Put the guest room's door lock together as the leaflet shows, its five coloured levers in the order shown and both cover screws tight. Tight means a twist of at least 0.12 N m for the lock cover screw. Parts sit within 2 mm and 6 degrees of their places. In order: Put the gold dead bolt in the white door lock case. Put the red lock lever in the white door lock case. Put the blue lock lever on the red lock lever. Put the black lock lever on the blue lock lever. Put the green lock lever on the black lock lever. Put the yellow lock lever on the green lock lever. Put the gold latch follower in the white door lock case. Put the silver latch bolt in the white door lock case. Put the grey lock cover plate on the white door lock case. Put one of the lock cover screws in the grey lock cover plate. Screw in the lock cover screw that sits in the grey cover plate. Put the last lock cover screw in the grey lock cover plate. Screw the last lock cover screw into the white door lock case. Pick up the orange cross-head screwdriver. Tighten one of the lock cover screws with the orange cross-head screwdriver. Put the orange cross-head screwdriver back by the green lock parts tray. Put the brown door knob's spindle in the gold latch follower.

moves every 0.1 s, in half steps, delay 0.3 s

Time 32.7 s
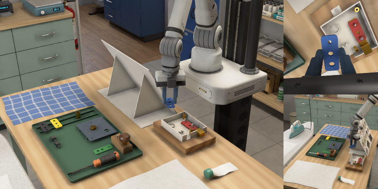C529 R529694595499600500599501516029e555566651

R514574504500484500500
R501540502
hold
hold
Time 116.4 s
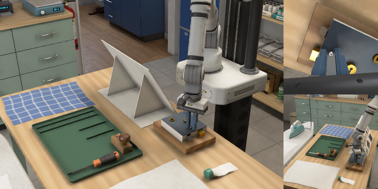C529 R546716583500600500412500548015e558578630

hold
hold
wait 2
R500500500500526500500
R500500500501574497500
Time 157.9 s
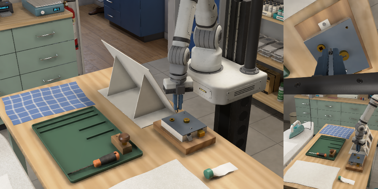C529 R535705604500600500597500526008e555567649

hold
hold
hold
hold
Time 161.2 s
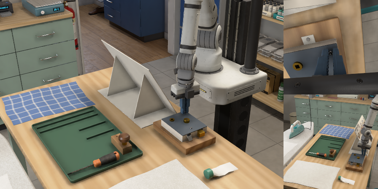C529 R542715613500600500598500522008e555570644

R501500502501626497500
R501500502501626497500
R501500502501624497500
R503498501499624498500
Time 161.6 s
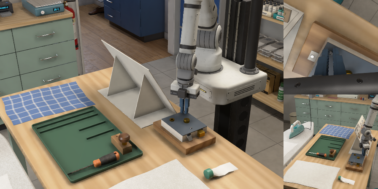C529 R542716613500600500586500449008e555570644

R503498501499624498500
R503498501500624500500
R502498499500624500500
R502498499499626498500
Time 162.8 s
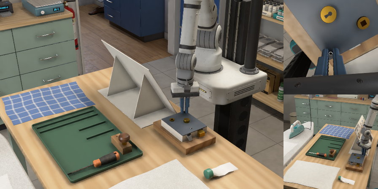C529 R542716613500600500400500500008e554570644

R498500501500450500500
R500498500500408500500
R500498500500382500500
R500498500500376500500
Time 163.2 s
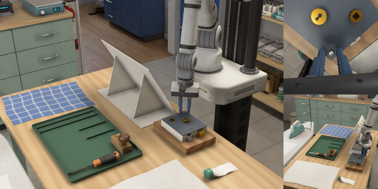C529 R542715613500600500401500513022e555570644

R500500500500376500500
R500500500499378503500
R500500500499378503500
R500500500500376500500
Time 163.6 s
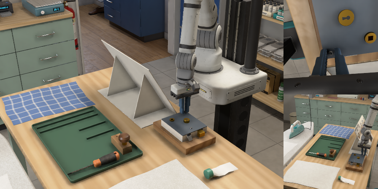C529 R542715613501600500418501443014e555570644

R500500500500376500500
R500500500500376500500
R500498500501376502500
R500498500501376502500
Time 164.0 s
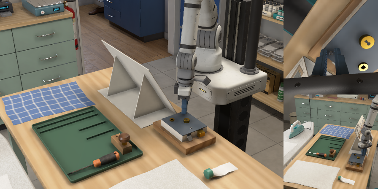C529 R542715613500600500490500401014e555570644

R500500500501378502500
R500500500500378500500
R500500500500376500500
R500500500500376500500
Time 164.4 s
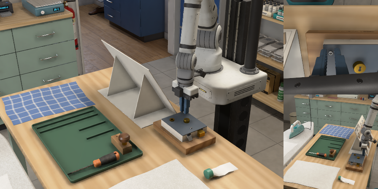C529 R542715613500600500569500428014e555570644

R500502500501376502500
R500502500501386502500
R500502500500426500500
R501500502500470500500
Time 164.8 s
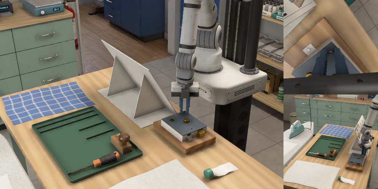C529 R542715613501600500600499506014e555570644

R500500500
hold
R500500500
hold
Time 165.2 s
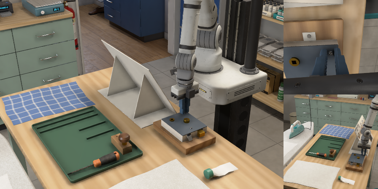C529 R542716613500600501582499557014e554570643

hold
R500502500500500500486
hold
hold
hold
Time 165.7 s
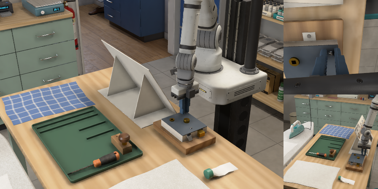C529 R542716613500600501582500557014e554570643

hold
hold
R500498500500526500500
R500498500499572498500
R500498500497608499500
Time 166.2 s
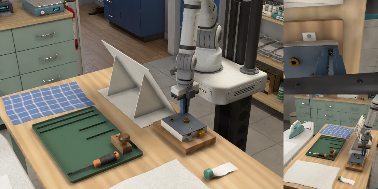C529 R542716613500600501582499557008e554570643

R500498500500620500500
R500498500500622500500
R500498500499624498500
R500498500499624498500
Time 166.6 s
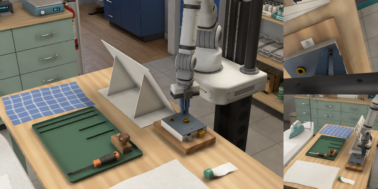C529 R542716613501600500598500518008e554570643

R500498500499624498500
R500498500499624498500
R500498500499624498500
R500498500499624498500
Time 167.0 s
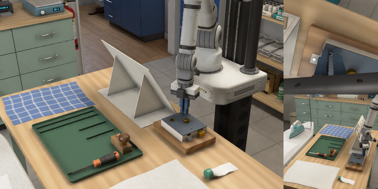C529 R542716613500600500578500437008e554570643

R500498500500622500500
R500498500500622500500
R500498500499624498500
R500498500499624498500
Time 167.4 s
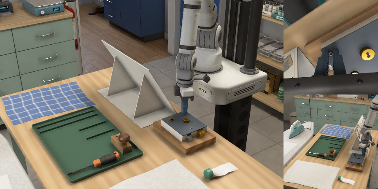C529 R542716613500600500502500400008e554570643

R500498500499624498500
R500498500499624498500
R500498500499624498500
R500498500500598500515
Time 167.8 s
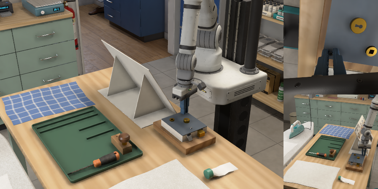C529 R542716613500600500426500433008e554570643

R500498500500552500506
hold
hold
R500498500500472500500
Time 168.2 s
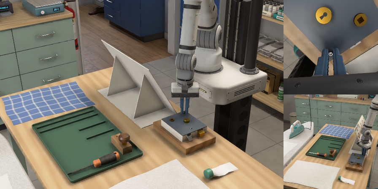C529 R542716613500600500400500508008e554570643

R502498499501428502500
R500496500501392502500
R500498500501378502500
R500500500500376500500
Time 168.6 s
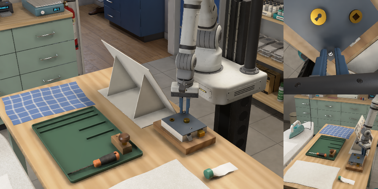C529 R542716613500600500400500509014e554570644

R500500500500376500500
R500500500500378500500
R500498500501378502500
R500500500501376502500
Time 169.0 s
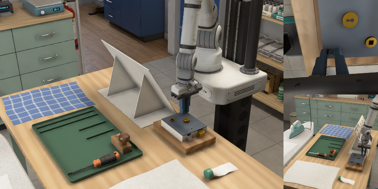C529 R542715613500600500424500435014e555570644

R500500500500376500500
R501500502500376500500
R500500500501378502500
R500500500501376502500
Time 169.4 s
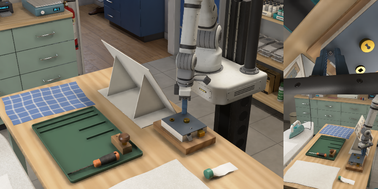C529 R542715613500600500500500400014e555570644

R500500500500376500500
R500498500500378500500
R500498500499378503500
R500500500499376503500
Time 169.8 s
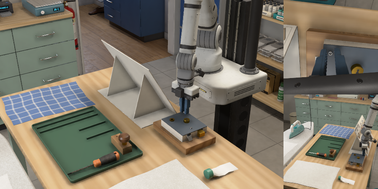C529 R542715613500600500576500436014e555570644

R501504502501376502500
R500504500500402500500
R500502500500448500500
hold
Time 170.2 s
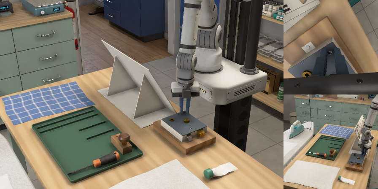C529 R542715613500600500599500516014e555570644

hold
hold
R500500500500500500486
hold
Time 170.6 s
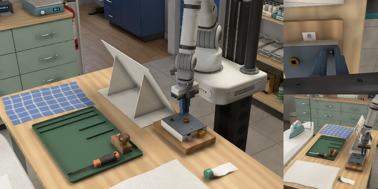C529 R542716613500600500582500557014e554570643

hold
hold
R500500500500508500500
R500500500500548500500
R500500500500592500500
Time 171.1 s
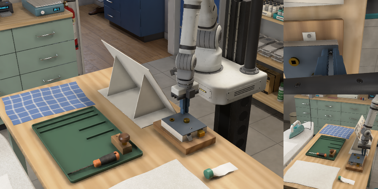C529 R542716613500600500582500557008e554570643

R500500500500618500500
R500500500499624498500
R500500500499624498500
R500500500499624498500
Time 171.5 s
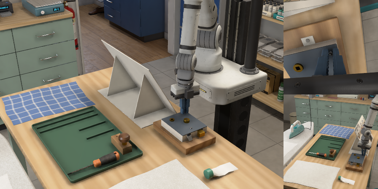C529 R542716613500600500596500529008e554570643

R500500500499624498500
R500500500499624498500
R500500500499624498500
R500500500499624498500
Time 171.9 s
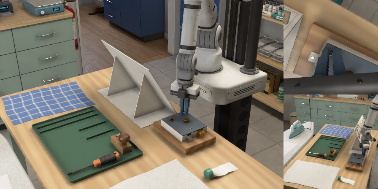C529 R542716613500600500584500446008e554570643

R502500499499624498500
R502500499499624498500
R502500499499622498500
R502500499499622498500
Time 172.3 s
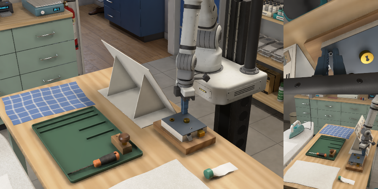C529 R542716613500600500513500401008e554570643

R502500499499624498500
R502500499499624498500
R502500499499624498500
R500498500500616500514
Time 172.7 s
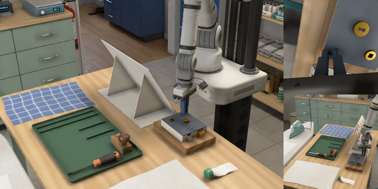C529 R542716613500600500434500425008e554570643

R500498500500576500506
hold
R500500500500506500500
R500500500500492500500
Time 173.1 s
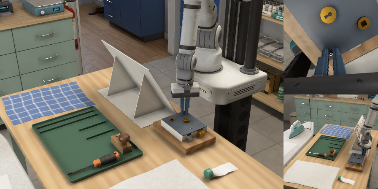C529 R542716613500600500400500501008e554570643

R502498499500452500500
R500496500500408500500
R500496500500382500500
R500498500500378500500
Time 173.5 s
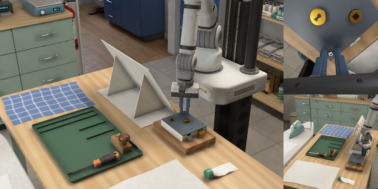C529 R542716613500600500401500513014e554570643

R500498500501376502500
R500500500501376502500
R500500500500376500500
R500500500500378500500
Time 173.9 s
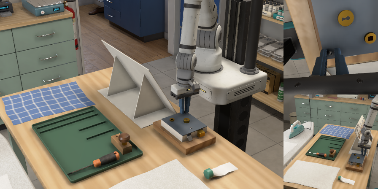C529 R542715613500600500417500444014e555570644

R500500500500378500500
R501500502501376502500
R500500500501376502500
R500498500500376500500
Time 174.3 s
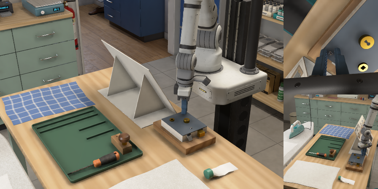C529 R542715613500600500489500401014e555570644

R500498500500378500500
R500500500500378500500
R500500500501376502500
R500500500501376502500
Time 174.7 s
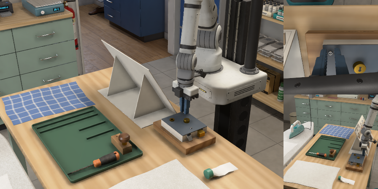C529 R542715613500600500569500427014e555570644

R500502500501376502500
R500504500500384500500
R500504500500424500500
hold
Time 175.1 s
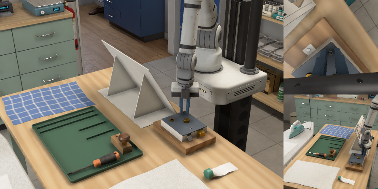C529 R542715613500600500600500505014e555570644

hold
hold
hold
R500500500500500500486
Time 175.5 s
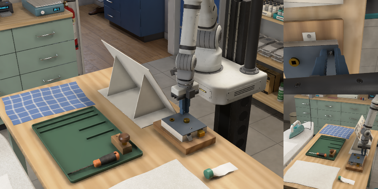C529 R542716613500600500582500557014e554570643

hold
hold
hold
R500500500500526500500
R500500500500572500500
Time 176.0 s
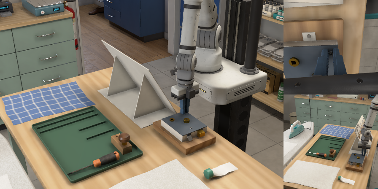C529 R542716613500600500582500557008e554570643

R500500500499608498500
R500500500499622498500
R500500500499624498500
R500500500500622500500
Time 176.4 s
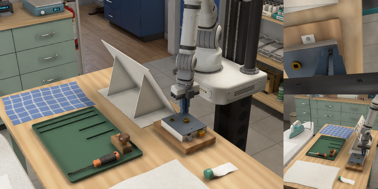C529 R542716613500600500593500538008e554570643

R501500502500622500500
R503500501499624498500
R503498501499624498500
R502498499499624498500
